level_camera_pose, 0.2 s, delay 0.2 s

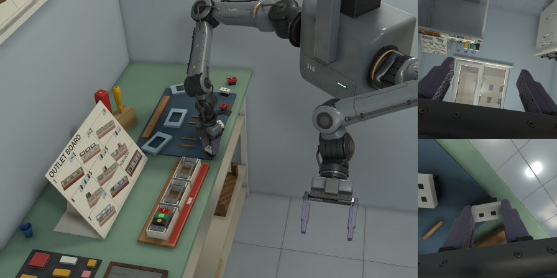R -87 1362 1665, 0 100 0, 70 0 -72, 42. L 204 983 879, -22 50 -84, 97 0 -26, 94. Base. Camera 1403, -4 62 78, 100 7 0
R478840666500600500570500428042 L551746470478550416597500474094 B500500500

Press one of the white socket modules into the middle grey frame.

R478834666500600500570500428032
